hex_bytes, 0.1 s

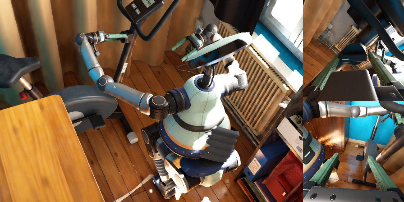R 286 1266 1333, -77 42 -49, -55 -4 83, 80. L -41 1251 1411, 86 24 44, 46 -75 -48, 80. Camera 2072, 8 79 61, 99 -11 0

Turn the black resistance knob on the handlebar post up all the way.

8008008008008008000007FF8038127F97FA80600E
